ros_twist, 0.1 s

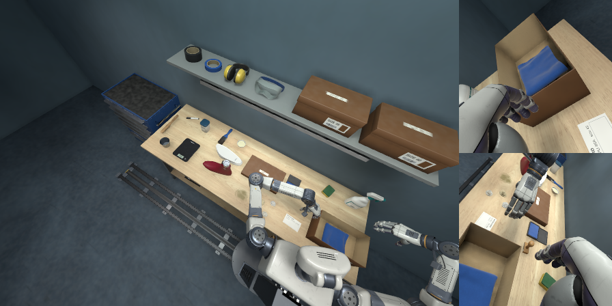R 445 -384 389, 0 0 -100, 23 97 0, 96, tips 15 -12 123, 21 103 125, 4 106 125, -12 107 122, -27 102 104. L 412 -39 200, -1 5 -100, -4 100 5, 75, tips 15 -2 125, 21 -92 126, 4 -92 126, -13 -93 122, -27 -93 108. Base. Camera -62 363 1342, 45 22 -87, 51 -86 5

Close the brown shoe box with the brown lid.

right_twist: {linear: {x: 0.058, y: 0.199, z: -0.104}, angular: {x: 0.02, y: 0.03, z: -0.61}}
right_gripper: {position: 0.096}
right_thumb: {thumb_x: 0.000, thumb_y: 0.000, thumb_z: 0.000}
right_index: {index_x: 0.000, index_y: 0.000, index_z: 0.000}
right_middle: {middle_x: 0.000, middle_y: 0.000, middle_z: 0.000}
right_ring: {ring_x: 0.000, ring_y: 0.000, ring_z: 0.000}
right_little: {little_x: 0.000, little_y: 0.000, little_z: 0.000}
left_twist: {linear: {x: 0.075, y: 0.212, z: -0.002}, angular: {x: -0.03, y: 0.00, z: 0.68}}
left_gripper: {position: 0.096}
left_thumb: {thumb_x: 0.000, thumb_y: 0.000, thumb_z: 0.000}
left_index: {index_x: 0.000, index_y: 0.000, index_z: 0.000}
left_middle: {middle_x: 0.000, middle_y: 0.000, middle_z: 0.000}
left_ring: {ring_x: 0.000, ring_y: 0.000, ring_z: 0.000}
left_little: {little_x: 0.000, little_y: 0.000, little_z: 0.000}
cmd_vel: {linear: {x: 0.000, y: 0.000}, angular: {z: 0.00}}
